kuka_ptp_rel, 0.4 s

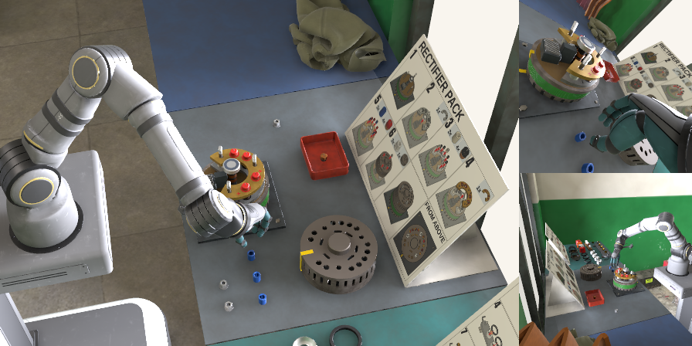R joints 161 -39 113 109 80 73 -115, 454 -152 76, 0 0 -100, 82 57 0, 26, tips 13 20 104, 20 58 105, 5 59 105. Torso joints 495. Base. Camera 315 -1001 1279, 12 64 -76, 98 -21 -2

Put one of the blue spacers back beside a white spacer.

PTP_REL {A1 0.31, A2 -5.53, A3 -0.14, A4 0.63, A5 5.47, A6 1.82, A7 -3.36}
GRIP(25.9)
